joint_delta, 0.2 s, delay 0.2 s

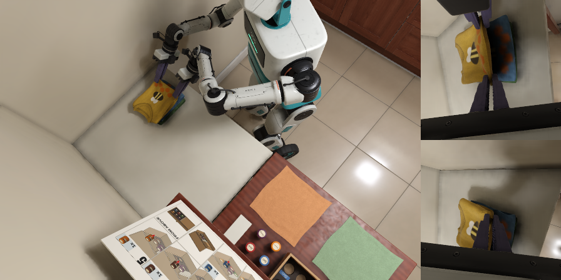R joints 19 25 -16 110 33 -78 -94, 564 -191 83, 59 28 -75, -65 -38 -65, 8. L joints 84 -10 -110 86 46 -89 41, 499 -79 81, 66 14 -74, -66 -38 -65, 8. Torso joints 346. Base. Camera 417 652 1348, 0 -34 -94, -95 31 -11

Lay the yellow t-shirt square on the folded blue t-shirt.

R458513511516503533494500 L479477483488483492520501 B500500500
